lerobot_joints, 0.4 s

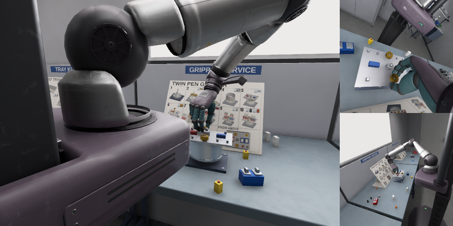R joints 33 70 63 84 -38 92 -135, 467 35 112, 0 0 -100, -99 16 0, 23, tips 15 27 125, 24 65 125, 6 65 126, -10 40 66, -21 39 60. Torso joints 786. Base. Camera -107 -240 311, 78 58 -23, 60 -80 1
{"j1.pos": 33.2, "j2.pos": 70.5, "j3.pos": 62.8, "j4.pos": 84.1, "j5.pos": -38.2, "j6.pos": 92.0, "j7.pos": -135.2, "grip.pos": 24, "thumb_x.pos": 15.4, "thumb_y.pos": 27.4, "thumb_z.pos": 125.1, "index_x.pos": 23.6, "index_y.pos": 65.3, "index_z.pos": 125.4, "middle_x.pos": 6.3, "middle_y.pos": 65.4, "middle_z.pos": 125.6, "ring_x.pos": -9.7, "ring_y.pos": 40.3, "ring_z.pos": 66.1, "little_x.pos": -21.1, "little_y.pos": 38.8, "little_z.pos": 59.7, "t1.pos": 785.8, "forward.pos": 0.0, "left.pos": 0.0, "turn_left.pos": 0.0}

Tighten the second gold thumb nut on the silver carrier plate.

{"j1.pos": 34.9, "j2.pos": 70.2, "j3.pos": 62.5, "j4.pos": 84.5, "j5.pos": -35.7, "j6.pos": 89.1, "j7.pos": -130.4, "grip.pos": 6, "thumb_x.pos": 16.1, "thumb_y.pos": 40.2, "thumb_z.pos": 121.7, "index_x.pos": 22.7, "index_y.pos": 60.8, "index_z.pos": 124.5, "middle_x.pos": 6.0, "middle_y.pos": 58.6, "middle_z.pos": 123.3, "ring_x.pos": -9.7, "ring_y.pos": 40.3, "ring_z.pos": 63.1, "little_x.pos": -20.1, "little_y.pos": 38.8, "little_z.pos": 56.5, "t1.pos": 785.7, "forward.pos": 0.0, "left.pos": 0.0, "turn_left.pos": 0.0}
